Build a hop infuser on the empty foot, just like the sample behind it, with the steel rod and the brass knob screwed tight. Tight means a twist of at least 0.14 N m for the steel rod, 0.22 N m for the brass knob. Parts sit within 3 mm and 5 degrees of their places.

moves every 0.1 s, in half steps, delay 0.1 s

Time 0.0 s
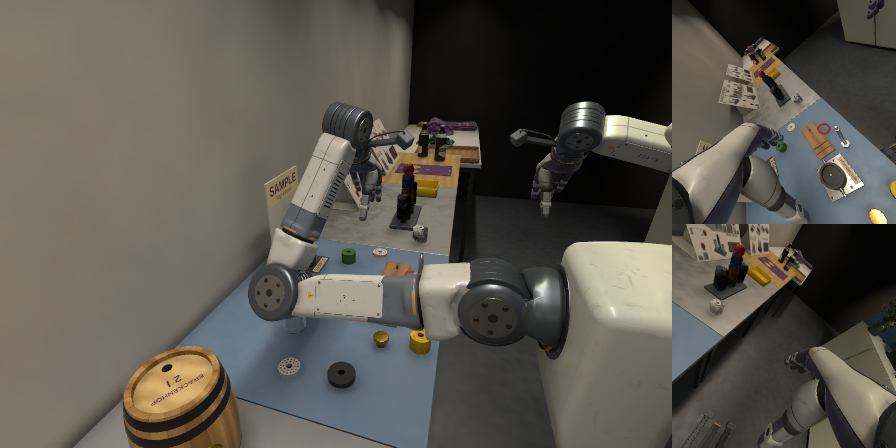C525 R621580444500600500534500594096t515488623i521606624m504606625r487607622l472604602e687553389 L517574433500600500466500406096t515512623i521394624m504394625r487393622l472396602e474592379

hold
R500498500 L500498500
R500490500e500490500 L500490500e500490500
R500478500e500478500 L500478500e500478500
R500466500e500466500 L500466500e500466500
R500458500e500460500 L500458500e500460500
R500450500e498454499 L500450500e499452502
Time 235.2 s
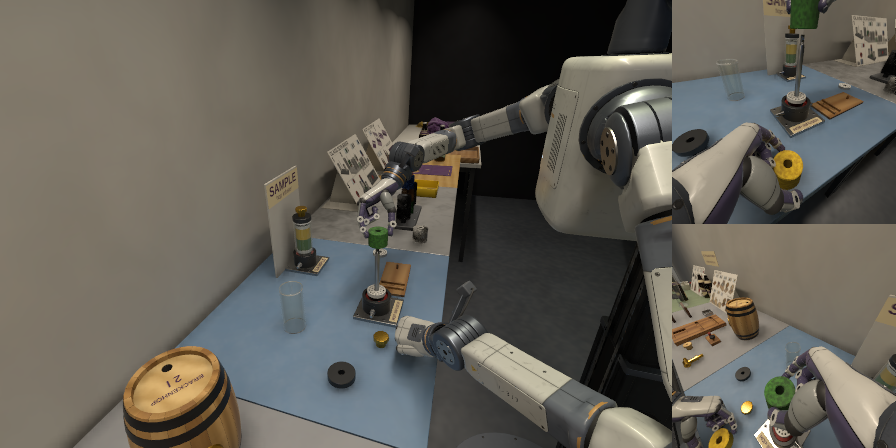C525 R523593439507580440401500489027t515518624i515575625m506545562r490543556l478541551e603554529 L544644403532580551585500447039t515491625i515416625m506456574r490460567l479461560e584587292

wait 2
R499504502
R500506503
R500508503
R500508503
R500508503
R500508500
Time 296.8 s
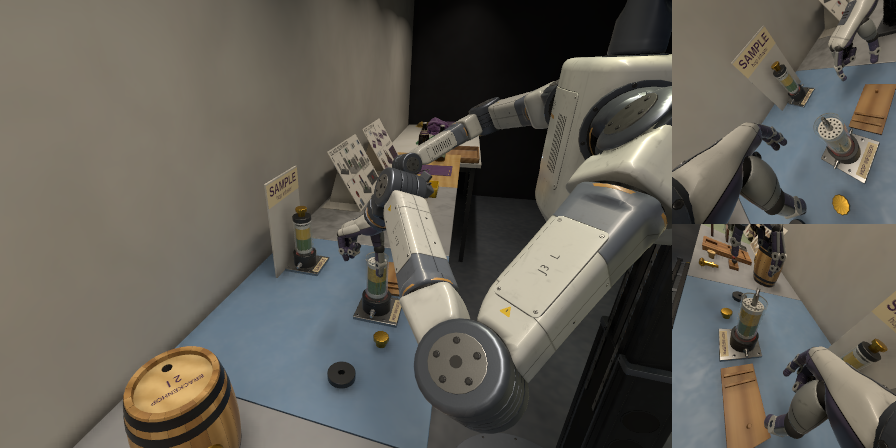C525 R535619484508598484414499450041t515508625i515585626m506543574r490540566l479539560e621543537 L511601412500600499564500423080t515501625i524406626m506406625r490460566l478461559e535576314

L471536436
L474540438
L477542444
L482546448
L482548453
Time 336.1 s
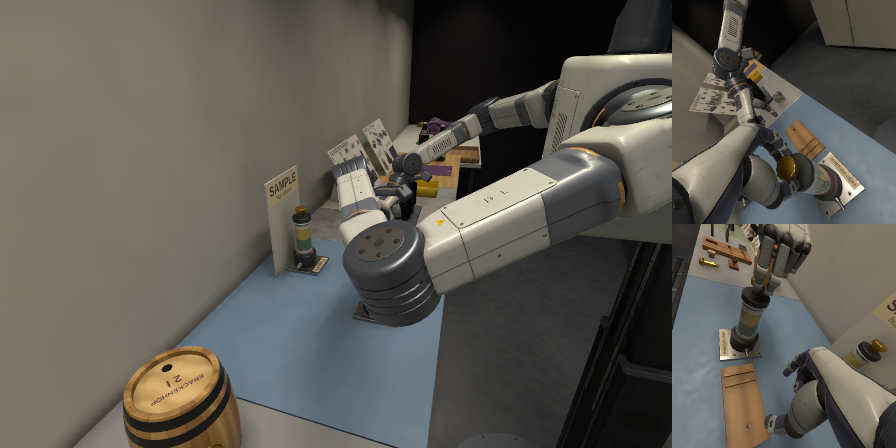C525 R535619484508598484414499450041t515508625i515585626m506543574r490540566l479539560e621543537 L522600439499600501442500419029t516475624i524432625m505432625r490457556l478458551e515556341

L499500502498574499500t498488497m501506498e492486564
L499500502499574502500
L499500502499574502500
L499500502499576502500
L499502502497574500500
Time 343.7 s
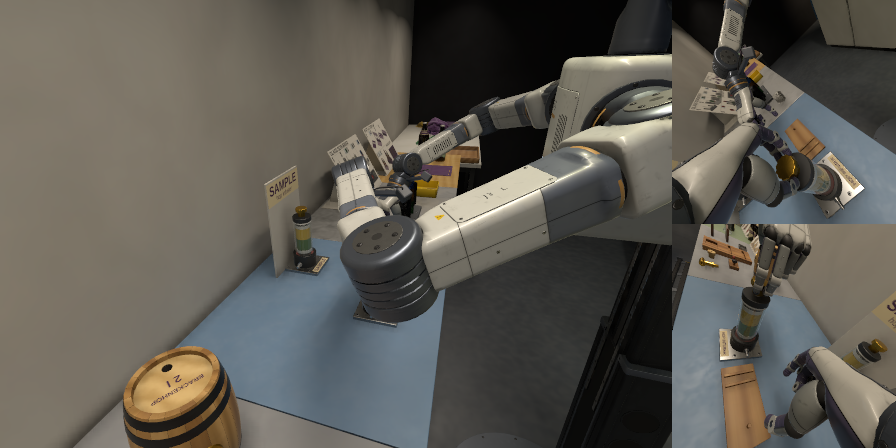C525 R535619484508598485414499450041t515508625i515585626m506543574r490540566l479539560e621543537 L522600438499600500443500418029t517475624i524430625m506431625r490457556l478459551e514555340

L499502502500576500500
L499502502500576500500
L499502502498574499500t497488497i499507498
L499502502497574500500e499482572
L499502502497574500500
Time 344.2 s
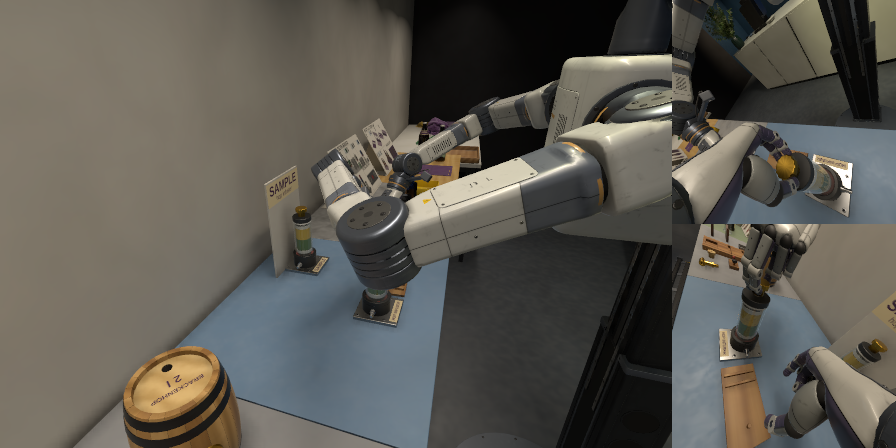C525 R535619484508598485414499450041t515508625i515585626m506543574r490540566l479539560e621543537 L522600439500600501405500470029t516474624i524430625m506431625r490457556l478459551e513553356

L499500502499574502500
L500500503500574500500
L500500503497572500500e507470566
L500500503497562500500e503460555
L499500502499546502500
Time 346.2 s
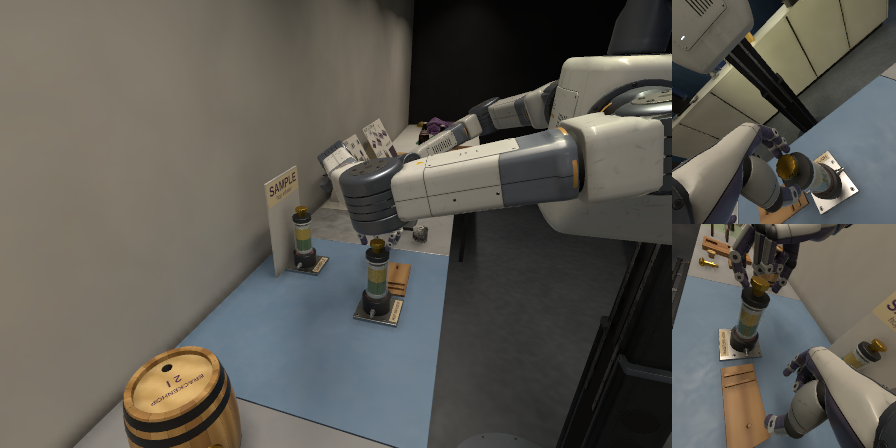C525 R535619484508598484414499450041t515508625i515585626m506543574r490540566l479539560e621543537 L522600439500600501405500530046t515484624i524422625m506423625r490461564l479461558e514546372

L498502499500412500500r500500502
L498500496500402500500r500499501
L501500496501398498500r500499501e491516403
L501500498501398498500r500499501
L501500498500400500500
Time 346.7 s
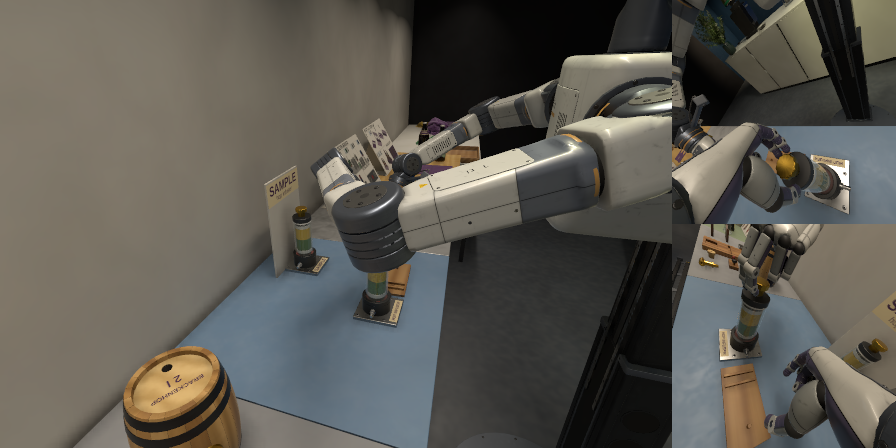C525 R535619484508598484414499450041t515508625i515585626m506543574r490540566l479539560e621543537 L522600439499600500414499448046t515484624i524422625m506423625r490460565l479461559e512550350

L501500498502402501500
L501500498503402500500e503490426
L503498500503404500500e510506442
L503498500503404500500e527554460
L503500500500402500500e539586478
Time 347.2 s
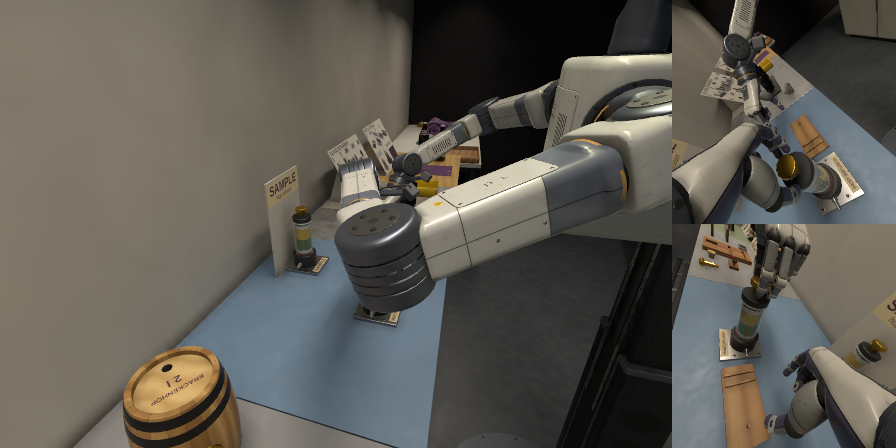C525 R535619484508598484414499450041t515508625i515585626m506543574r490540566l479539560e621543537 L523600438499600500483500401046t515484624i524422625m506423625r490460566l479461559e514553333

L500502500500400500500
L500500503499398502500
L500500503500398503500
L502500501500412503500
L502500501500430500500
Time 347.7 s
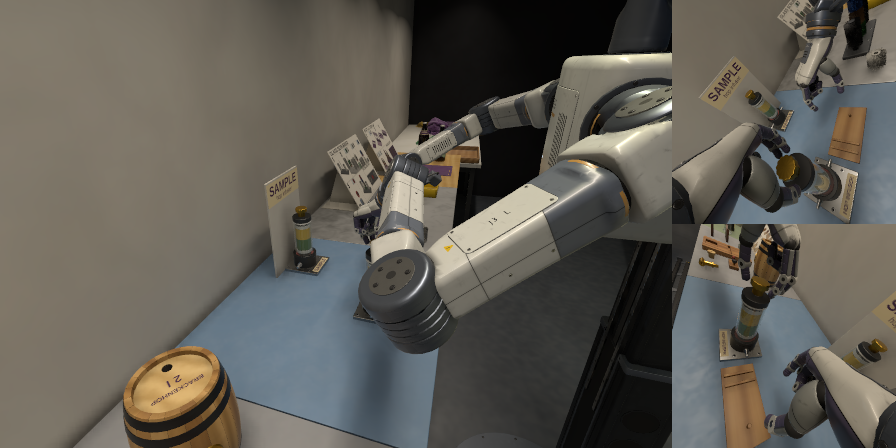C525 R535619484508598484414499450041t515508625i515585626m506543574r490540566l479539560e621543537 L523600439500600500564500423046t515484624i524422625m506423625r490460566l479461559e521568339

L500500500499458502500
hold
L501502498
Lt500498500i499502500m500503500
Lt500488500i499512500m500512500
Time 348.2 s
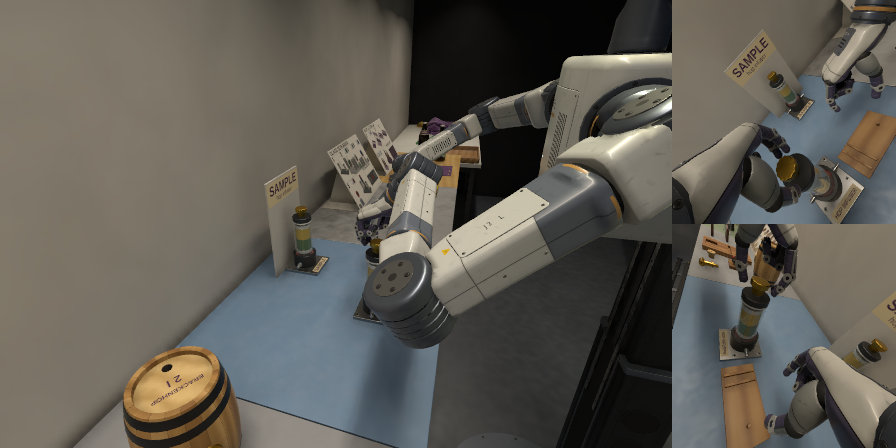C525 R535619484508598484414499450041t515508625i515585626m506543574r490540566l479539560e621543537 L523600439499600500577501436046t515484624i524423625m506423625r490460566l479461559e523571343

hold
Lt500497500i500501500m500501500
L500500500t501494498i500501499m500502498r500500498l500500499
Lt501488497i499503499m500504498r500500497l501500497
Lt501487497i499505499m500506498
Lt501487497i499507499m500507498r500500497l501499497
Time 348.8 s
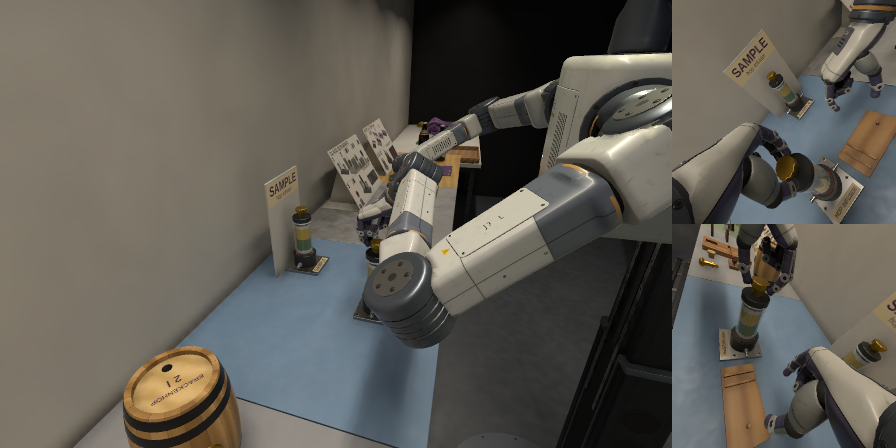C525 R535619484508598484414499450041t515508625i515585626m506543574r490540566l479539560e621543537 L523600438499600499577500436030t515475624i523430625m506430625r490460564l479461557e523571344

Lm500508498r500500497
Ll500500498
Lm500507498r500500497l500500498
Ll500500498
L500500500500504500500
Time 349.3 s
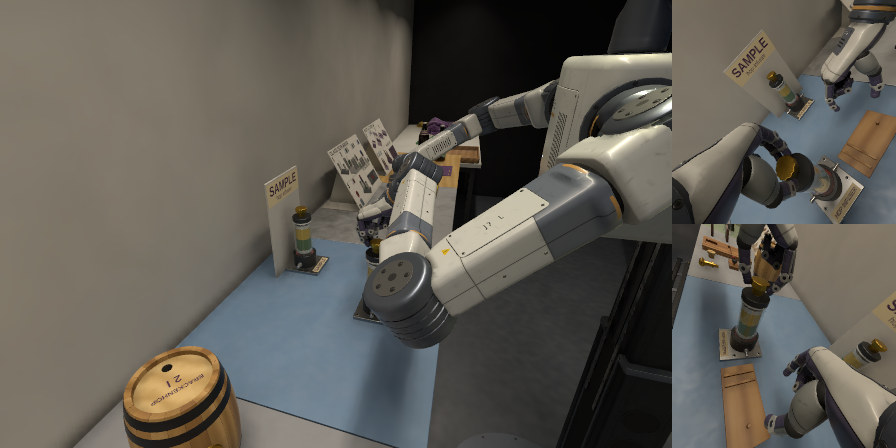C525 R535619484508598484414499450041t515508625i515585626m506543574r490540566l479539560e621543537 L523600439499600500577500436029t515475624i523431625m506431625r491460559l479460554e523571343

L500500500500516500500r499499498l500499498
L500500500500534500500
L500500500500554500500
L500500500500566500500m500506498r500499499l500499499
L500500500501572498500
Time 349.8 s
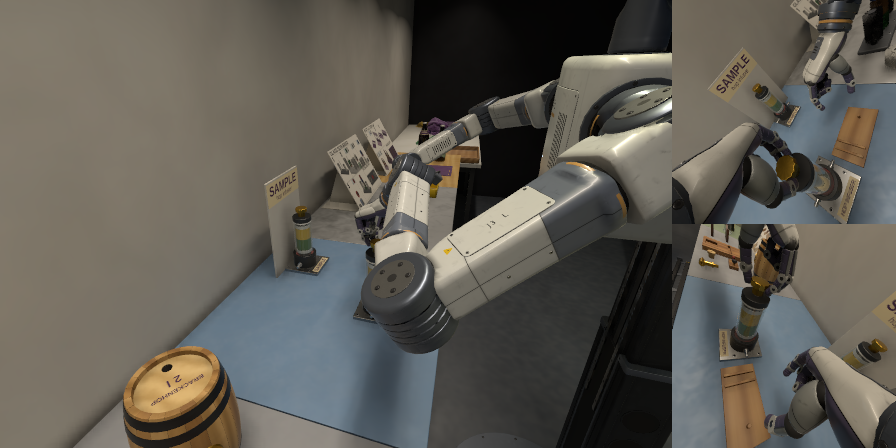C525 R535619484508598484414499450041t515508625i515585626m506543574r490540566l479539560e621543537 L523600438499600499551500414029t516475624i523430625m506431625r490459557l478459552e521567337

L498500499500574497500
L498500499500574500500t500487497r500499499
L500500500500574500500
L500500500501574498500
L500500500501574498500
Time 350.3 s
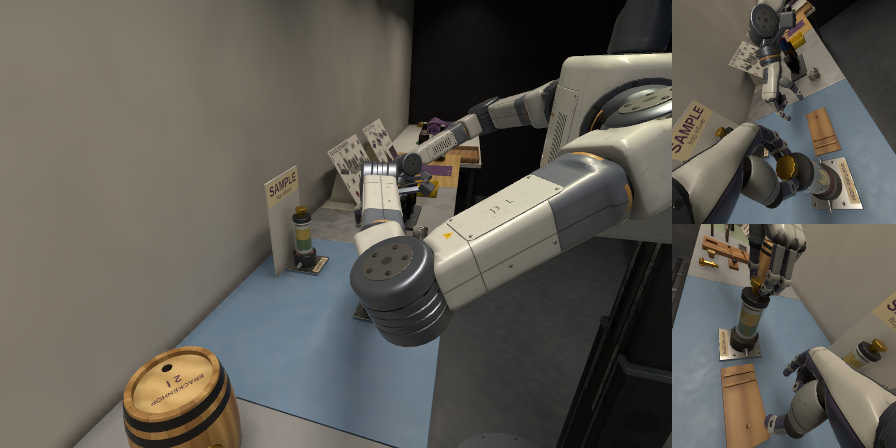C525 R535619484508598484414499450041t515508625i515585626m506543574r490540566l479539560e621543537 L523600438499600500487500401029t516475624i523430625m506431625r490458556l478458551e517558333

L500500500500572500500
L500500500500574500500
L500500500500574500500
L500500500500574500500
L500500500500574500500
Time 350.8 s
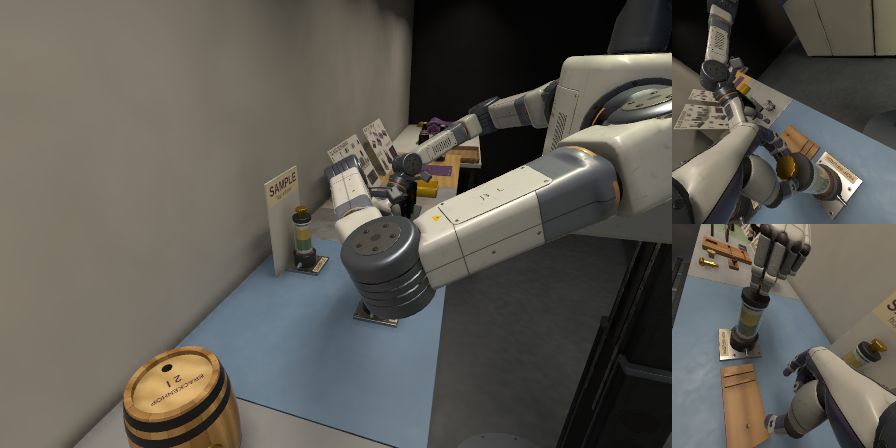C525 R535619484508598484414499450041t515508625i515585626m506543574r490540566l479539560e621543537 L522600438500600501430500428029t516475624i523430625m506431625r490458556l478458551e514556343

L499502502500576500500
L499502502500574500500
L499502502499574502500e497480571
L499502502499572502500
L499502502499574502500t499487497r500499500
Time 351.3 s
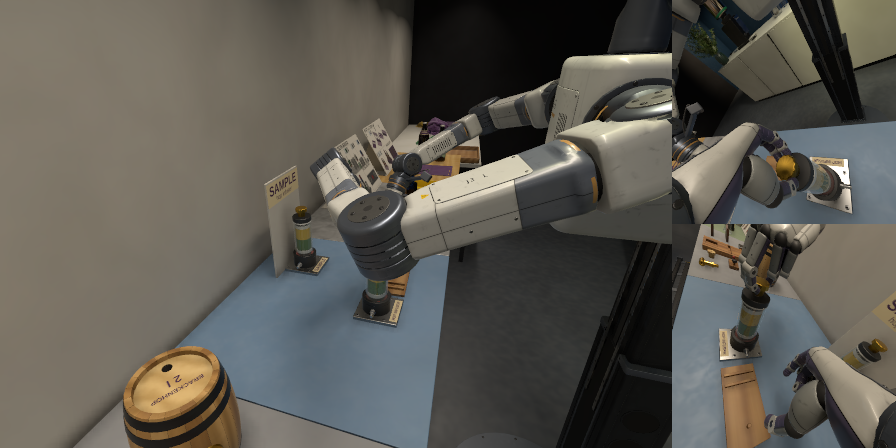C525 R535619484508598484414499450041t515508625i515585626m506543574r490540566l479539560e621543537 L522600439500600501401500487029t516475624i523430625m506431625r490458556l478458551e514553361

L499502502500572500500
L499502502500568500500e503468561
L499502502499556502500e501458548
L499502502499540502500e500462534
hold
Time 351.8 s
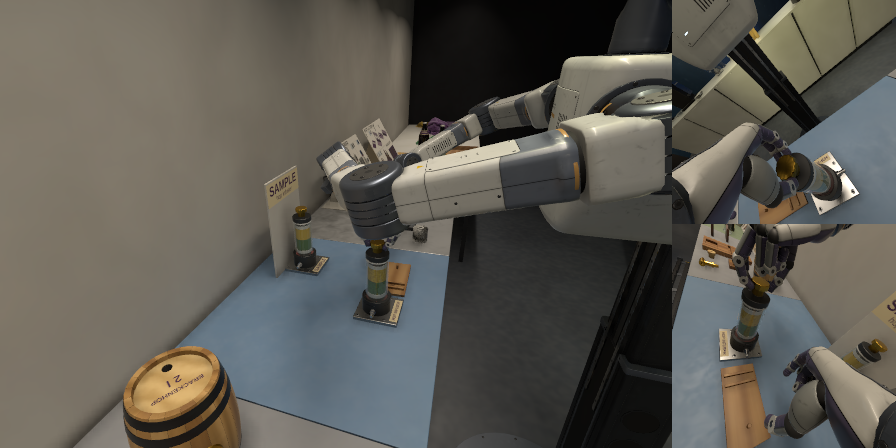C525 R535619484508598484414499450041t515508625i515585626m506543574r490540566l479539560e621543537 L522600439501600501408500539029t515475624i523430625m506431625r490457556l478458551e514545374

L499502502500506500500
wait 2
Lt498489498
Lt499495499i500503499m500503499
Lt500501500i500499500m500499500
Lt500503500i500497500m500497500
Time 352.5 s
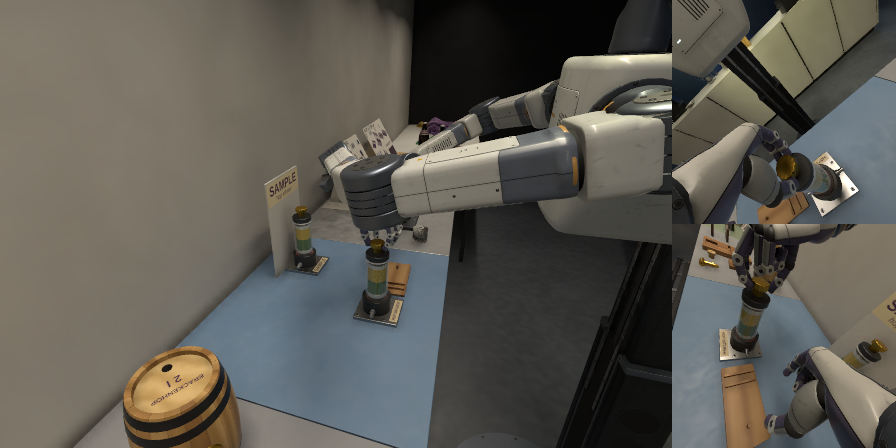C525 R535619484508598484414499450041t515508625i515585626m506543574r490540566l479539560e621543537 L522600439501600500409500542031t515475624i524429625m506430625r490457556l478458551e514545375

Lt500504500i500496500m500496500
Lt500507500i500493500m500493500r500501502l500501501
Lr500500504l500500503
Li500498500r500501504l500501504
Lt500502500m500499500r500503504l501503504
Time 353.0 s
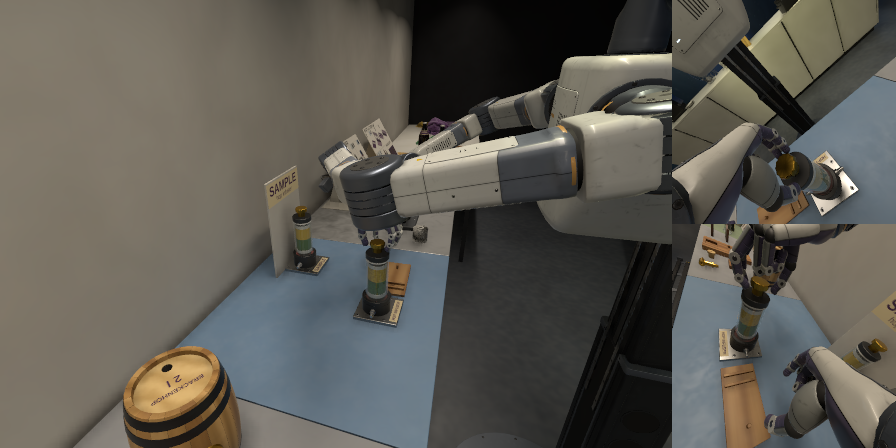C525 R535619484508598484414499450041t515508625i515585626m506543574r490540566l479539560e621543537 L522601439501600500409500542045t515483624i524422625m506422625r490458560l478459554e514545375

L500500500500486500500r500502504l501502505
L500500500500466500500r500501505
L500500497500440500500
L500500497500416500500l500500501e484512423
L500500497500402500500l500500501
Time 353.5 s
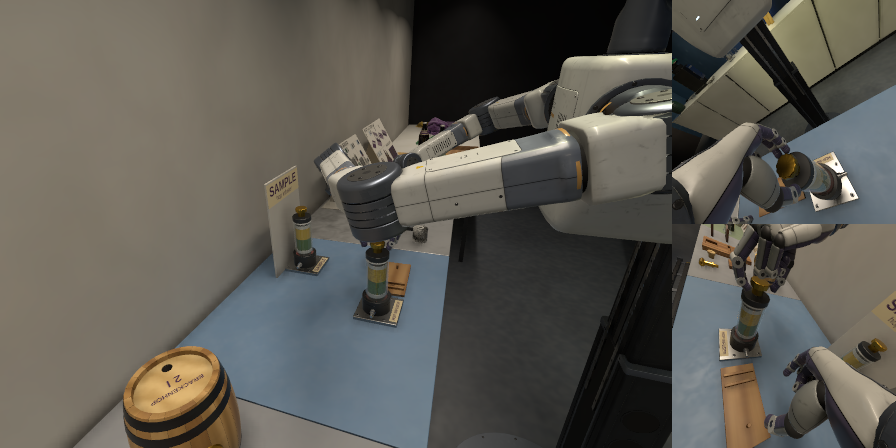C525 R535619484508598484414499450041t515508625i515585626m506543574r490540566l479539560e621543537 L522601439500600500400500504046t515483624i524423625m506422625r490460565l479461559e513547365

L498498499500398500500
L500498497502398501500
L501500496503400500500e499502402
L503500497503400500500
L503500497503402500500
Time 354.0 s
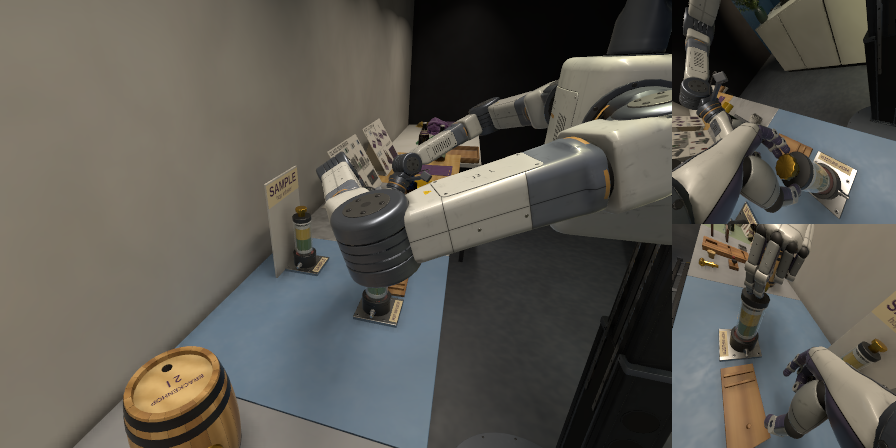C525 R535619484508598484414499450041t515508625i515585626m506543574r490540566l479539560e621543537 L522601438499600500434499425046t515483624i524423625m506422625r490460566l479461560e512548342

L501500498501404498500
L503500500501410498500e515524458
L504500501502410501500e532574475
L504502501500404500500e541592492
L502502501500398500500
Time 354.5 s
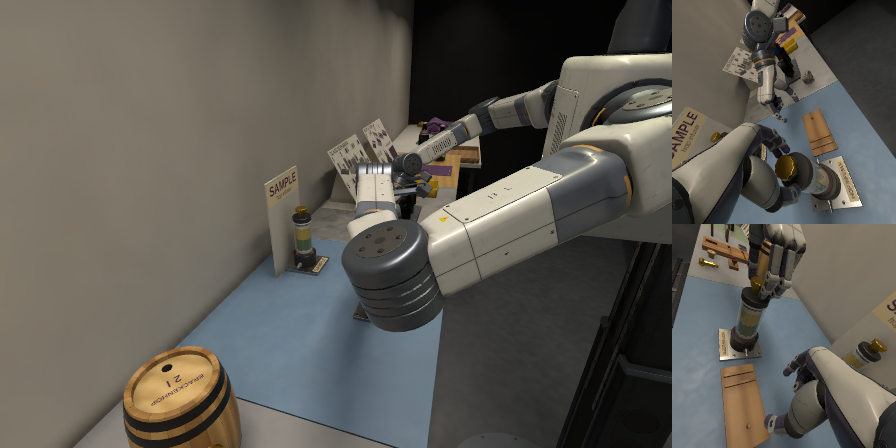C525 R535619484508598484414499450041t515508625i515585626m506543574r490540566l479539560e621543537 L523601438500600500511500401046t515483624i524423625m506422625r490460566l479461560e517559332

L500500503499398502500
L499500502500406503500
L500500503500424503500
L500502503499446502500
hold
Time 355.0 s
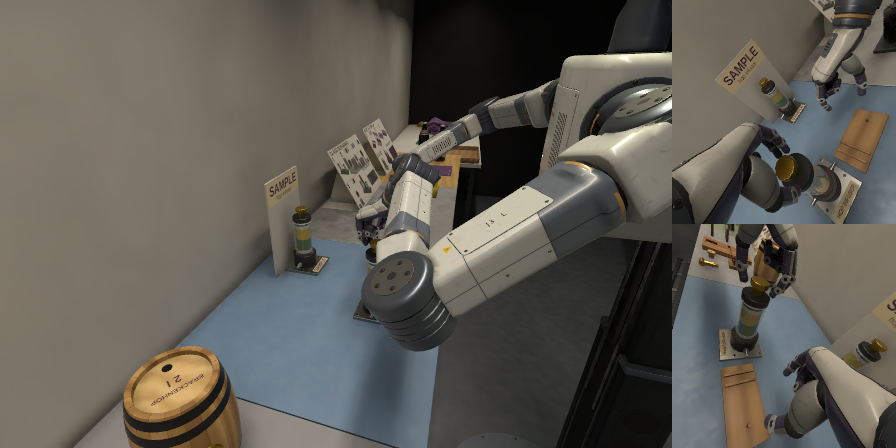C525 R535619484508598484414499450041t515508625i515585626m506543574r490540566l479539560e621542537 L523601439500600500575501433046t515483624i524423625m506422625r490460566l479461560e522570342

L500500500497492500500
hold
L500500500500500500500t500491500i500509500m500509500
Lt500488500i500512500m500512500
Lt500499500i500501500m500501500
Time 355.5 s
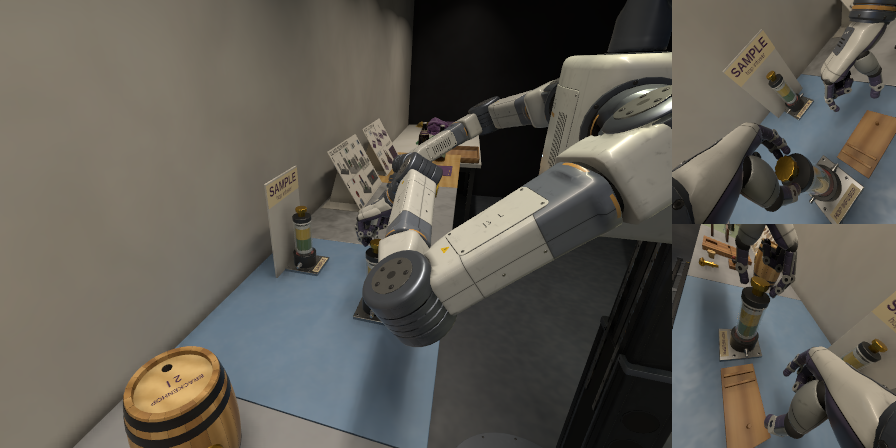C525 R535619484508598484414499450041t515508625i515585626m506543574r490540566l479539560e621542537 L523601439499600500577500436033t515477624i524430625m506430625r490460566l479461560e522571343

Lt500495499i500500499m500500499r500500499l500500499
Lt501490498i499502499m500502498r500500497l500500497
Lt501485497i499508499m500508498l501500497
Lt501486497m500506499r500500497
Lm500506499r500500497l501499498
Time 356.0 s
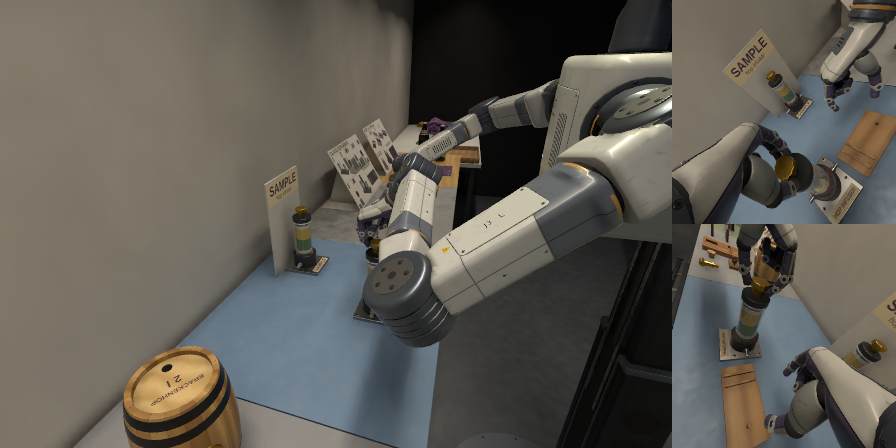C525 R535619484508598484414499450041t515508625i515585626m506543574r490540566l479539560e621542537 L523601439499600500577500436030t515475624i523431625m506430625r490460563l479461557e522571343

Lt501486497l500500498
Lr500500497l500500498
Lr500500497l500500498
hold
Lr500499498l500499498
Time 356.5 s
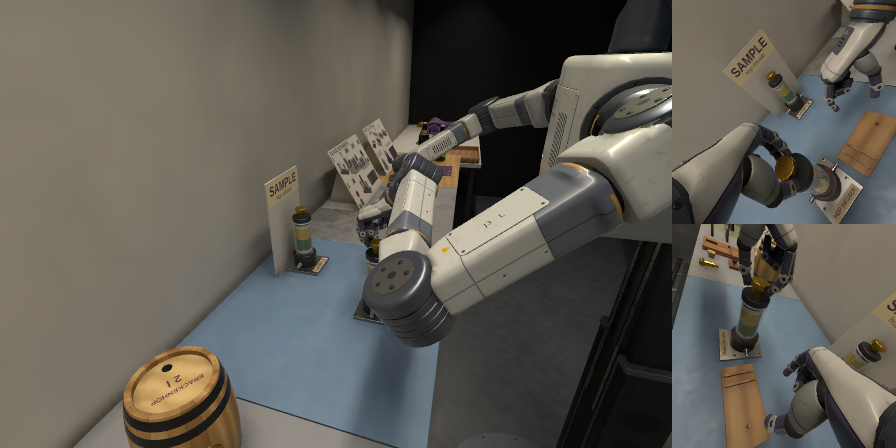C525 R535619484508598484414499450041t515508625i515585626m506543574r490540566l479539560e621542537 L523601439499600500577500436029t515475624i523431625m506431625r490460558l479460553e522571343

hold
L500500500500512500500
L500500500500526500500r499499499l500499499
L498500499500546500500
L498500499500562500500
L498500499500572500500r500499499
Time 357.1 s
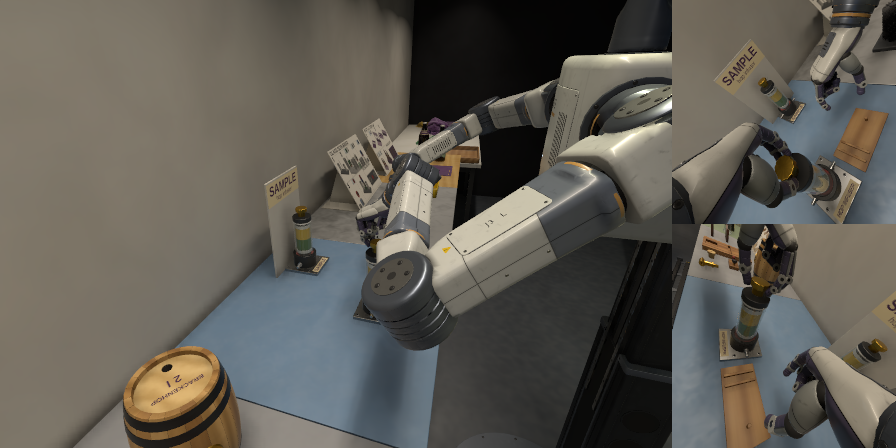C525 R535619484508598484414499450041t515508625i515585626m506543574r490540566l479539560e621542537 L523601439499600499560500420029t516475624i523431625m506431625r490458557l478459552e521567337

L498500499500574500500
L498500499501574498500
L497500500501574498500t499487496r500499499
L497500500501574498500
L498500499500574500500
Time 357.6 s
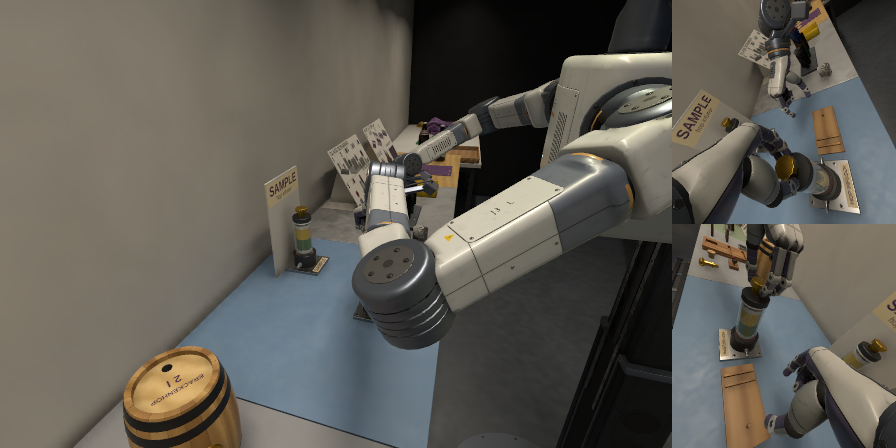C525 R535619484508598484414499450041t515508625i515585626m506543574r490540566l479539560e621542537 L523601438499600500499500400029t516475624i523431625m506430625r490457556l478459551e517558333

L500500500500574500500
L499500502500574500500
L499500502500574500500
L499500502500574500500
L499500502498574499500
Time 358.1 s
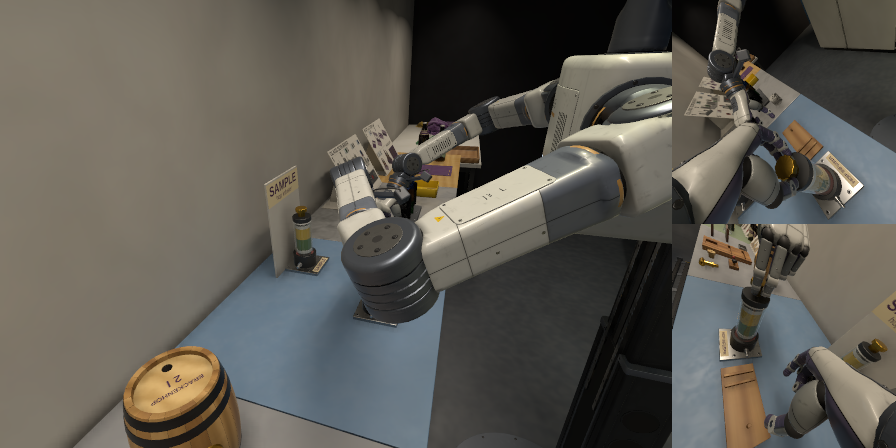C525 R535619484508598485414499450041t515508625i515585626m506543574r490540566l479539560e621542537 L523601438499600501439500421029t516475624i523431625m506430625r490457556l478459551e514556342

L499500502498574499500
L499500502500574500500e494486569
L499500502500574500500
L500500503499574502500
L499500504499576502500t498488497i499507498m500506498
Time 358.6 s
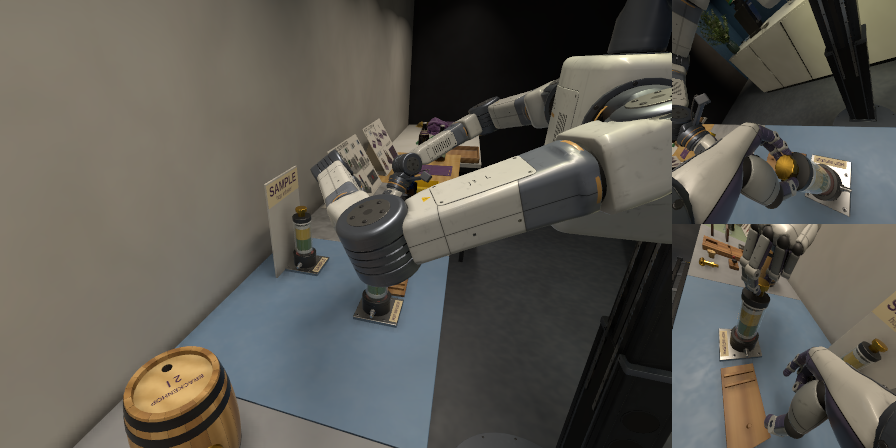C525 R535619484508598484414499450041t515508625i515585626m506543574r490540566l479539560e621543537 L522601438500600502403501475029t516475624i524431625m506430625r490457556l478459551e513553359

L500500503499574502500
L500500503499572502500e505470568
L500500503499562502500e502458557
L500500503497548500500
L499500502499528502500
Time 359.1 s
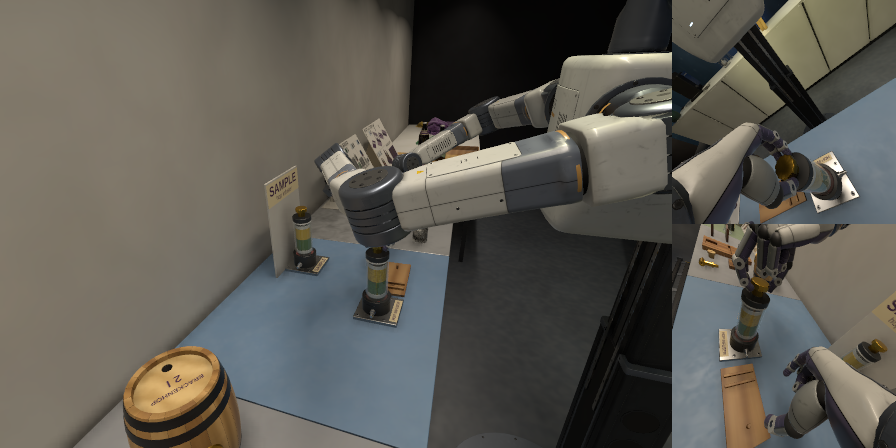C525 R535619484508598484414499450041t515508625i515585626m506543574r490540566l479539560e621542537 L522601439501600501406500534029t516475624i524431625m506430625r490457556l478459551e514546373

L499500502499512502500
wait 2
Lt499493499i500504499m500504499
Lt500499500i500501500m500501500
Lt500502500i500498500m500498500
Lt500504500i500496500m500496500
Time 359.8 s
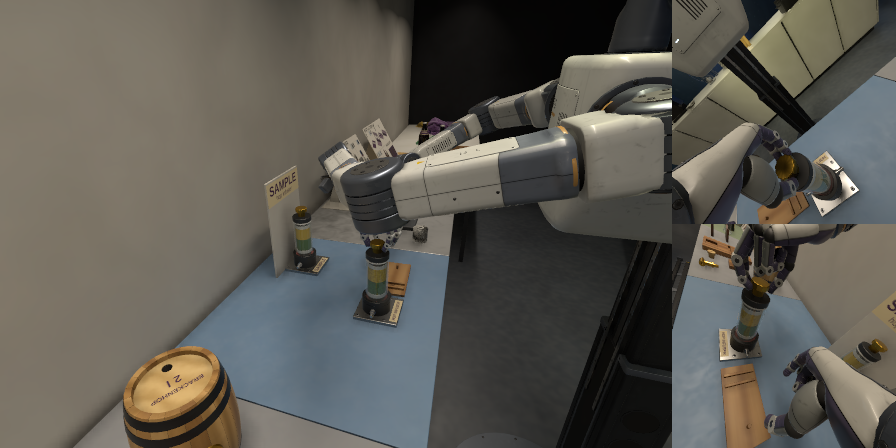C525 R535619484508598484414499450041t515508625i515585626m506543574r490540566l479539560e621542537 L522601439501600501409500542031t516475624i524430625m506430625r490457556l478459551e515546375

Lt500506500i500494500m500494500r500501501l500501501
Lt500506500i500494500m500495500r500501502l500501504
Li500497500r500502506l500501503
Lr500501504l501501506
L501500498500492500500t500502500
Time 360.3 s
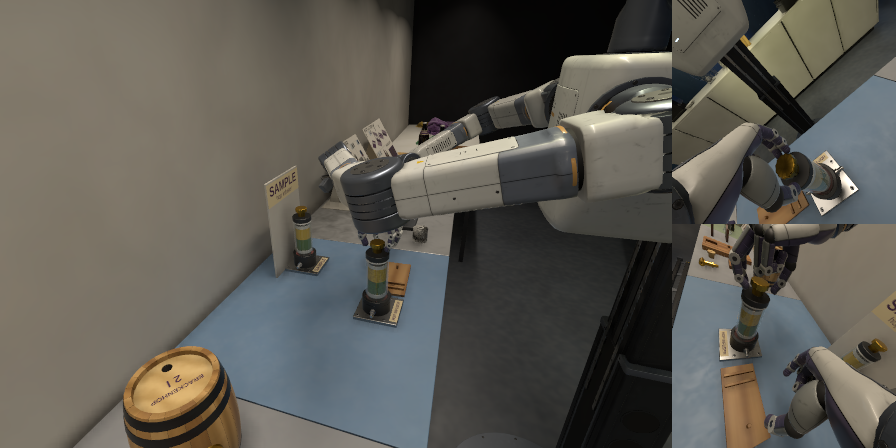C525 R535619484508598484414499450041t515508625i515585626m506543574r490540566l479539560e621542537 L522601439500600501409500542044t515482624i524423625m506423625r490459560l478460554e515546375

L501502498500474500500r500502503l501501504
L500502500500450500500r500502503l500500502e490508460
L500500500500426500500r500501503l500500501
L500498497500408500500
L498498496500400500500r500499501e489516402
